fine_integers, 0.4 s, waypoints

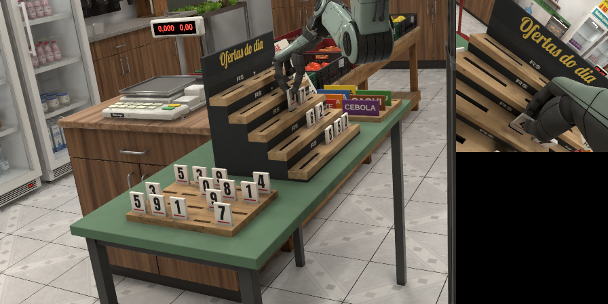R 365 -406 977, 5 0 -100, 96 -29 5, 3, tips 19 43 148, 31 65 150, 9 66 150, -13 51 67. Base. Camera 19 1319 1391, 30 -90 -32, -95 -27 -13
36463,-40559,97742,24960,18577,576,295,1922,4334,14836,3098,6496,15044,861,6583,14957,-1332,5150,6723,0,0,0

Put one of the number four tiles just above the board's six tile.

36415,-40387,97410,24975,18462,532,0,2089,5665,14416,2893,5770,14738,765,5954,14683,-1329,5083,6785,0,4,0
